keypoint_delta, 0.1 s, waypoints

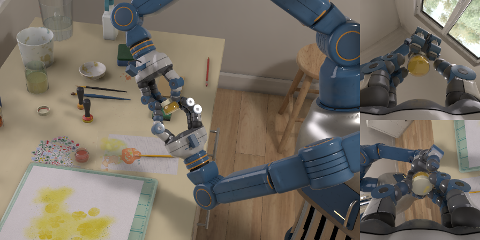R 8 876 1172, 48 67 -57, -66 70 27, 26, tips 0 -24 115, 17 24 117, -17 25 117. L 23 903 1150, -48 -67 57, -82 11 -56, 48, tips 0 36 116, 15 -35 117, -15 -35 117. Camera 1142, 3 63 78, 100 -5 0

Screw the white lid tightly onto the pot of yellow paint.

R499499501490511503510489495t500512494i499488495m502488495 L500500499504500504497502499t500500500i500501500m500500500
